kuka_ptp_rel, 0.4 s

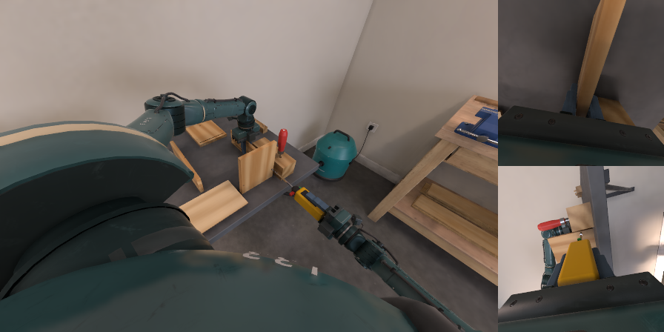R joints 46 16 -89 67 11 31 -52, 459 132 46, 18 98 0, 0 0 -100, 42. L joints 67 54 -82 57 84 -74 -98, 521 476 29, 0 1 -100, 98 -18 0, 15. Torso joints 436. Base. Head 43 46. Camera 86 53 545, 51 48 -72, 68 -73 0

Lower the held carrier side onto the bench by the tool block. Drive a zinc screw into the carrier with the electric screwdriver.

R: PTP_REL {A1 -0.03, A2 -0.65, A3 0.03, A4 -0.67, A5 -0.06, A6 0.02, A7 0.02}
R: GRIP(32.0)
L: GRIP(0.1)
